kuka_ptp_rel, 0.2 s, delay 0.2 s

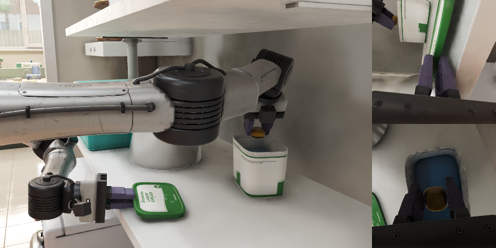R joints 88 21 -79 50 -79 71 -38, 742 -139 151, 23 47 -85, 89 -45 0, 35. L joints 58 14 -105 120 -32 -90 2, 419 -76 17, 93 -35 -10, -10 4 -99, 9. Torso joints 361. Base. Camera 129 -756 340, 53 82 -21, 84 -55 0

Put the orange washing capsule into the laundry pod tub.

R: PTP_REL {A1 -0.02, A2 -0.17, A3 0.03, A4 -0.36, A5 0.03, A6 0.00, A7 -0.21}
R: GRIP(28.9)
L: PTP_REL {A1 0.03, A2 0.08, A3 0.00, A4 0.04, A5 0.01, A6 0.03, A7 0.00}
L: GRIP(0.1)
